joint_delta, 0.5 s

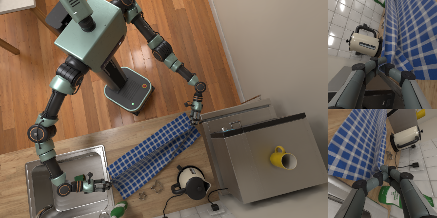R joints -12 78 55 153 -61 -73, 492 -655 118, 76 43 -49, 57 -9 81, 0, tips 0 6 141, 12 3 147, -12 4 146. L joints 55 -11 29 65 -59 -65, 735 -88 105, 34 -88 -32, -42 16 -89, 0, tips 0 2 144, 12 1 144, -12 -3 147. Torso joints 755. Camera 627 -266 1225, -9 14 -99, 85 52 0

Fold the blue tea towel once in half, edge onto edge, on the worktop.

R465438461541419232500t500524481i500473482m500473484 L440524544502420324500t500470478i500520487m500527483
